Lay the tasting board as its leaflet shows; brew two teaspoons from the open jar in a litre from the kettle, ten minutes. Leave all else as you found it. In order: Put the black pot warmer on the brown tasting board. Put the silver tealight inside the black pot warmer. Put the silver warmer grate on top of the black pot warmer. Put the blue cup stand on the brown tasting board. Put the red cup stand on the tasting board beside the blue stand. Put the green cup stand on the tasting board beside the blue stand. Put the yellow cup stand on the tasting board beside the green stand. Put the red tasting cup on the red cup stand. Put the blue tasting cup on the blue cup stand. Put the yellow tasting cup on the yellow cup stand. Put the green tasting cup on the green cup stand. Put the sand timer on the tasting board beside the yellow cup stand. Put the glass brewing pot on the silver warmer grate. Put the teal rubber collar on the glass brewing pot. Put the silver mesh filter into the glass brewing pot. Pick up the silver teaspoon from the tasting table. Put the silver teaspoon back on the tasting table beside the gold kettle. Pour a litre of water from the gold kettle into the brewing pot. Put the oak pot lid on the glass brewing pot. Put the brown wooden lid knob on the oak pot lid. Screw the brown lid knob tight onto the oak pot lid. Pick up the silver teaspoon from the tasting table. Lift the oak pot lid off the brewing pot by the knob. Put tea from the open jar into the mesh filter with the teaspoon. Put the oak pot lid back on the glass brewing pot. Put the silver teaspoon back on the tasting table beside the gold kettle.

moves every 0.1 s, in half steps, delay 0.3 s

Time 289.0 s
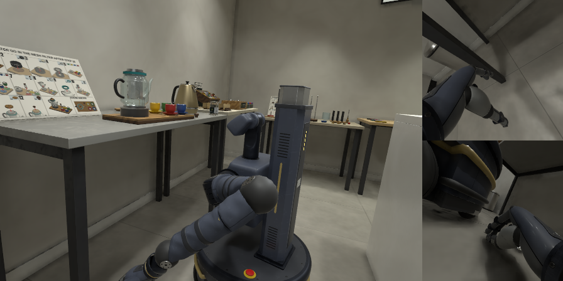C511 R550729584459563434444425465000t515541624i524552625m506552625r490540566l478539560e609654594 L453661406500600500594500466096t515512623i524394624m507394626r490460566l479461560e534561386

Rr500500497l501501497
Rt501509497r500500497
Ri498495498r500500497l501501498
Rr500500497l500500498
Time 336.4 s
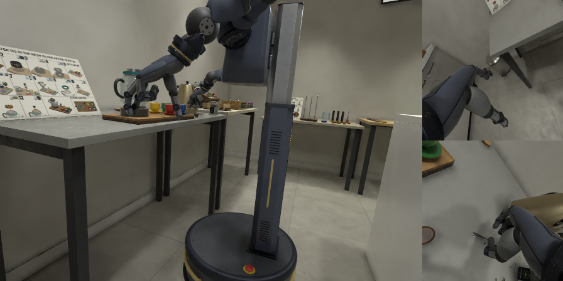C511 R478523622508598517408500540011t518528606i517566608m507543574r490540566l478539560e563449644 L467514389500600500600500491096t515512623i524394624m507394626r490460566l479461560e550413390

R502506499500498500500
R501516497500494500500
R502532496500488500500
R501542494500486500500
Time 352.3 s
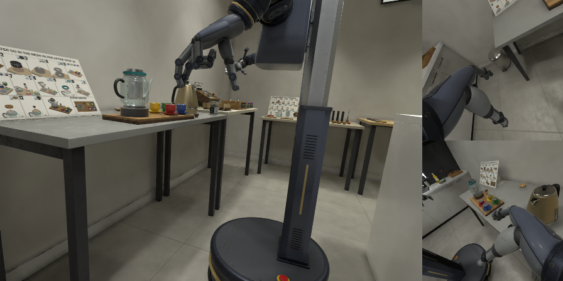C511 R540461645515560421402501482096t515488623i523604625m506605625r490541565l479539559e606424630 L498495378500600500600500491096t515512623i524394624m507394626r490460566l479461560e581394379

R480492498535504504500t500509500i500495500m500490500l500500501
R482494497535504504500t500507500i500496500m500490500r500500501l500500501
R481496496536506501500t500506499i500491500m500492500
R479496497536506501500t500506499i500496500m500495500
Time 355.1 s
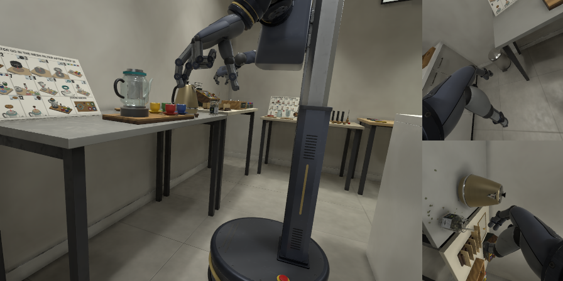C511 R517480645507558581401495512034t515522625i523571626m506572625r490540566l479539560e609423629 L498495378500600500600500491096t515512623i524394624m507394626r490460566l479461560e581395379

R494528499536504501500
R494530499536504501500e435536510
R494530499536504501500
R493530500536506501500
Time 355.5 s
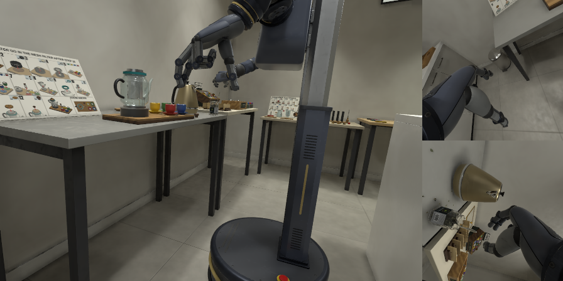C511 R516485645509534594401490513034t515522625i523571626m506572625r490540566l479539560e597430632 L498495378500600500600500491096t515512623i524394624m507394626r490460566l479461560e581395379

R494532499536506501500
R494530499536504501500
R496532500536504501500
R496530500536504501500
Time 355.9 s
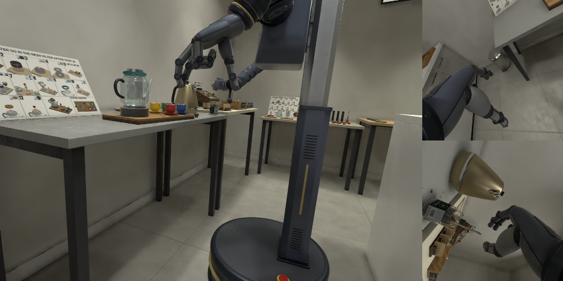C511 R515491645512507599402485513034t515522625i523571626m506572625r490540566l479539560e583440632 L498495378500600500600500491096t515512623i524394624m507394626r490460566l479461560e581394379

R496530500534504502500e464554480
R494530502534504502500e473558477
R494532502534506502500e480562472
R494530502534504502500e491564470
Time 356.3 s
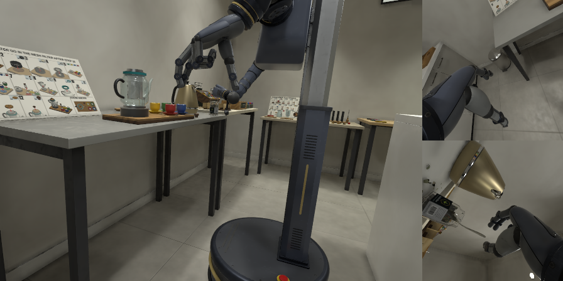C511 R514496645514484598402481511034t515522625i523571626m506572625r490540566l479539560e575448630 L498495378500600500600500491096t515512623i524394624m507394626r490460566l479461560e581394379

R497526502529504501500e501558471
R499518503521504499500e502540477
R501510502513502499500e500522486
R500504500
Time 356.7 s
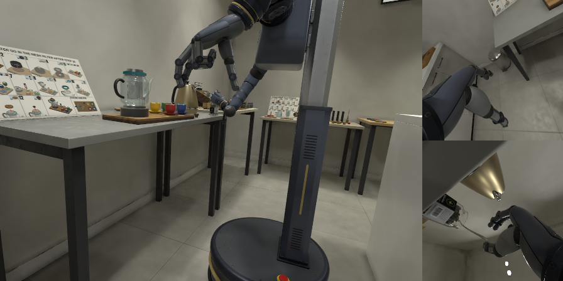C511 R513501645518459589403477509034t515522625i523571626m506572625r490540566l479539560e571461624 L498495378500600500600500491096t515512623i524394624m507394626r490460566l479461560e581395379

hold
hold
R500500500
hold
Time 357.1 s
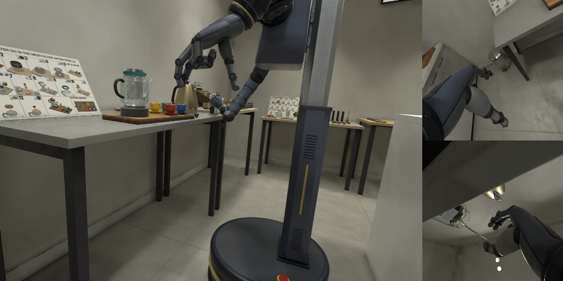C511 R513503645520452585403476509034t515522625i523571626m506572625r490540566l479539560e571467621 L498495378500600500600500491096t515512623i524394624m507394626r490460566l479461560e581394379

hold
hold
hold
hold
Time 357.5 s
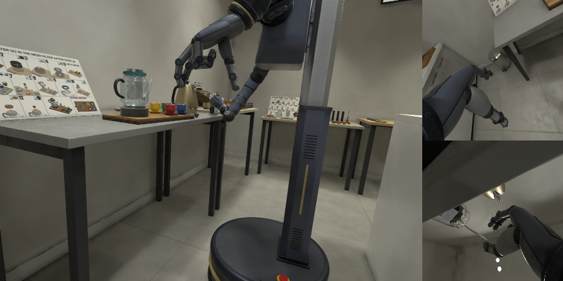C511 R513503645520452586403476509034t515522625i523571626m506572625r490540566l479539560e571467621 L498495378500600500600500491096t515512623i524394624m507394626r490460566l479461560e581394379

hold
hold
hold
R499498506499502503500t500502500i500499500
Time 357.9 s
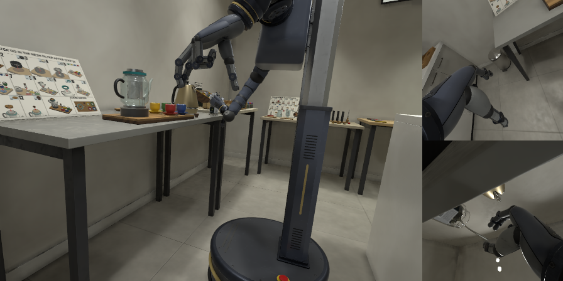C511 R513503645519452586403476509034t515522625i523571626m506572625r490540566l479539560e571467621 L498495378500600500600500491096t515512623i524394624m507394626r490460566l479461560e581394379

R499496510498506504500t500504500i500497500m500496500e505506497
R497490518496510505500t500505499i500497499m500498499r500500499l500500499e511508495
R499488524494512506500t500504500i500496500m500497500r499500500l499500500e512506497
R502488525496510505500t500503500i500498500m500499500r500500499e510502501
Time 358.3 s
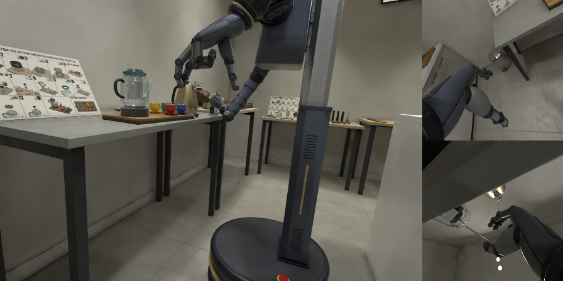C511 R513503646522453586404475511032t515524625i523570626m506571625r490540566l479539560e571468620 L498495378500600500600500491096t515512623i524394624m507394626r490460566l479461560e581394379

R504490521499506503500t500506499i500497500m500497500r500500498l500500499e511500503
R505490518t500501500i500499500m499500500r501500500l501500500e514496503
R505492516t500504499i500497500m500498500l501500499e514496503
R505494511t500499500i500499500m500497500r500500501l500500501e513498501
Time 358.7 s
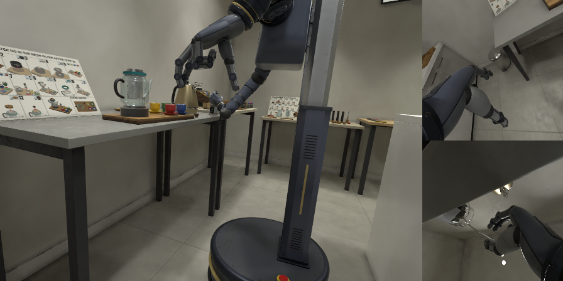C511 R513500651530456585406472519023t515529624i523566625m506568625r490540565l478539559e574469620 L498495378500600500600500491096t515512623i524394624m507394626r490460566l479461560e581395379

R503496508t500503499i500498499m500498499e512500500
Rt499498501i501500500m500498500
Rt500503500i500498500m500499500l500500499
Rt500508498i499496499m500497499r500500497l501500497
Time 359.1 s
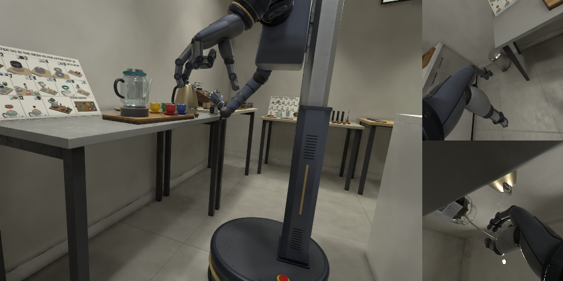C511 R514499654530456585406472519019t516531624i523564625m506565625r491540566l479539559e576468621 L498495378500600500600500491096t515512623i524394624m507394626r490460566l479461560e581394379

Rt500499500i500501500m500500501r500500501l501500500
Rm500501501r500500501
Ri501503501
hold
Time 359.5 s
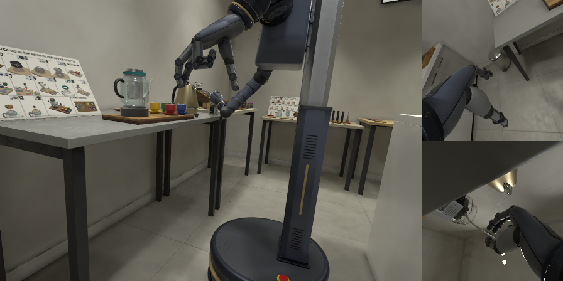C511 R514499654530456585406472519012t515535623i523561624m506563624r490540564l479539558e576468621 L498495378500600500600500491096t515512623i524394624m507394626r490460566l479461560e581394379

hold
hold
Rt500505500i500495500m500495500
hold
Ri500494500m500494500e508504497
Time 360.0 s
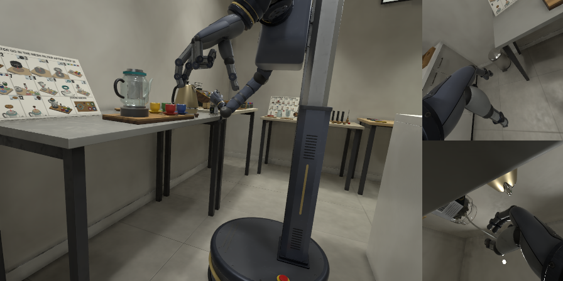C511 R514499654530456585406472519019t515530624i524565625m506564625r490540566l479539559e576468621 L498495378500600500600500491096t515512623i524394624m507394626r490460566l479461560e581394379

Rt500504500i500494500m500494500
Ri500494500m500494500
Rt500504500i500494500m500494500
Rt500504500i500494499m500495499
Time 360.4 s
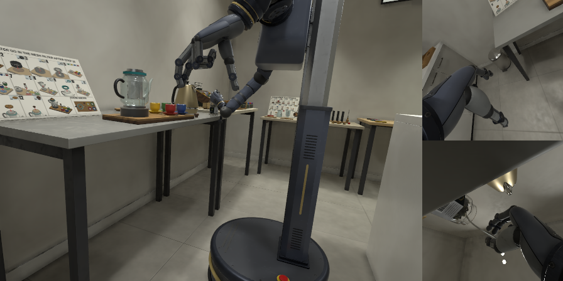C511 R514499654530456585406472519009t515535624i524559626m506559626r490540566l479539559e577469620 L498495378500600500600500491096t515512623i524394624m507394626r490460566l479461560e581394379

Rt500504500
Rt500502499i499498499
Rt501507497i498497498m500497498r500500498l500500498
Rt501509497i498496499m500496498r500500497l500500497e507506496
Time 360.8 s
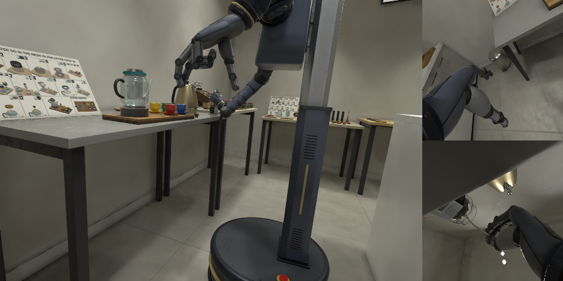C511 R514499654530456585406472519000t515538625i525552626m506552626r490540566l479539559e577469620 L498495378500600500600500491096t515512623i524394624m507394626r490460566l479461560e581394379

Rt501508497i499496499
Rr500500497l501500497e510506496
Rr500500497
Rl501501498e510506496
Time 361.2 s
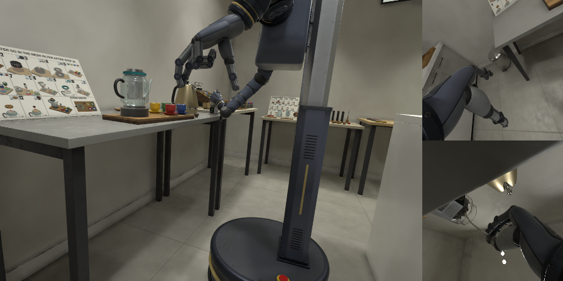C511 R514499654530456585406472519000t515539624i524552626m507552625r490540564l479539557e578470620 L498495378500600500600500491096t515512623i524394624m507394626r490460566l479461560e581394379

Rr500500497l500500498
hold
Rr500501497l500500498e507504496
hold
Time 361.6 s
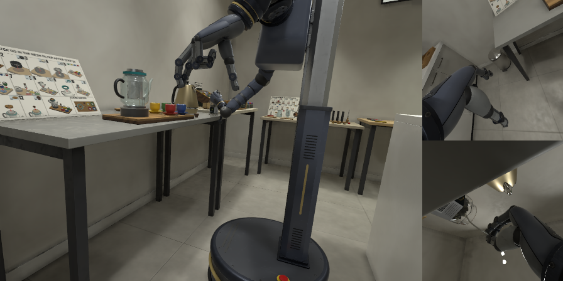C511 R514499654530456585406472519000t515539624i524552626m507552625r491540561l479540555e580471619 L498495378500600500600500491096t515512623i524394624m507394626r490460566l479461560e581395379

hold
Rr499501499l500501499
hold
hold
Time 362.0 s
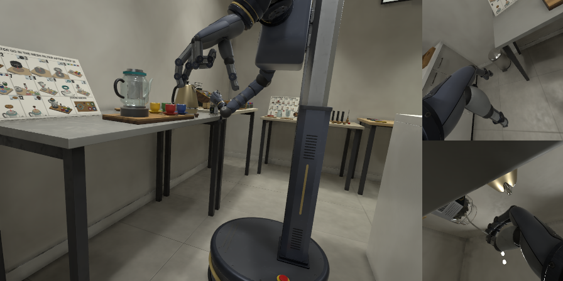C511 R514499654530456585406472519000t515539624i524552626m507552625r491541558l479540552e580472618 L498495378500600500600500491096t515512623i524394624m507394626r490460566l479461560e581394379

Rr500501499l500501499
hold
hold
hold
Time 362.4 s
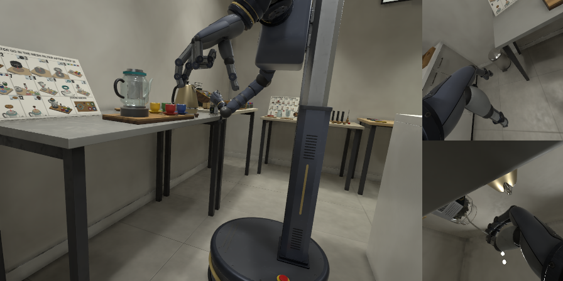C511 R514499654530456585406472519000t515539624i524552626m507552625r490542557l479540552e580472618 L498495378500600500600500491096t515512623i524394624m507394626r490460566l479461560e581394379

hold
hold
hold
hold
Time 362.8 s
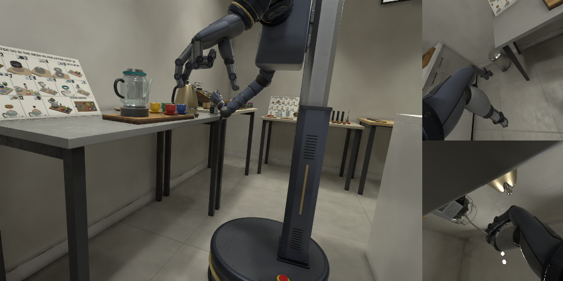C511 R514499654530456585406472519000t515539624i524552626m507552625r490542556l478541551e580472618 L498495378500600500600500491096t515512623i524394624m507394626r490460566l479461560e581394379

hold
hold
hold
hold
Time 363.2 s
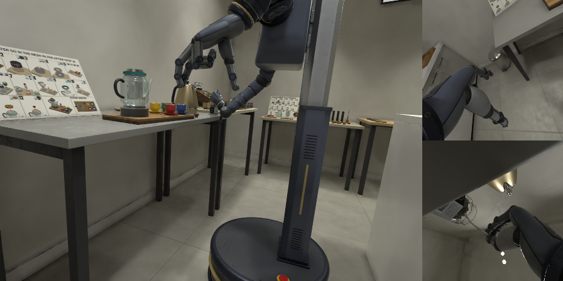C511 R514499654530456585406472519000t515539624i524552626m507552625r490542556l478541551e580472618 L498495378500600500600500491096t515512623i524394624m507394626r490460566l479461560e581394379

hold
hold
hold
hold
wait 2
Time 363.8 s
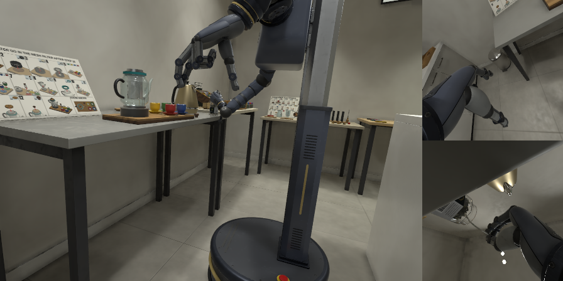C511 R514499654530456585406472519000t515539624i524552626m507552625r490542556l478541551e580472618 L498495378500600500600500491096t515512623i524394624m507394626r490460566l479461560e581394379

hold
hold
hold
hold
